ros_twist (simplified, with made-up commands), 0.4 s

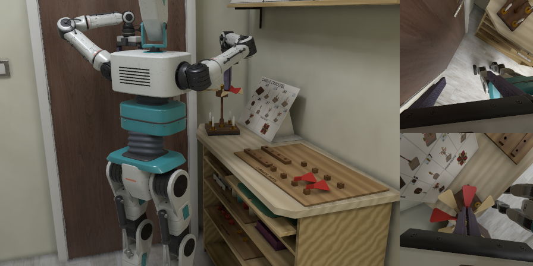R 550 -84 1097, 0 0 -100, -99 11 0, 5. L 262 327 1201, 0 0 -100, 0 -100 0, 128. Base. Camera -1308 -1155 1492, 79 53 -29, 56 -83 -1

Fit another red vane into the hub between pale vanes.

right_twist: {linear: {x: 0.000, y: -0.001, z: -0.017}, angular: {x: 0.00, y: 0.00, z: 0.00}}
right_gripper: {position: 0.000}
left_twist: {linear: {x: 0.000, y: 0.000, z: 0.000}, angular: {x: 0.00, y: 0.00, z: 0.00}}
left_gripper: {position: 0.128}
cmd_vel: {linear: {x: 0.000, y: 0.000}, angular: {z: 0.000}}
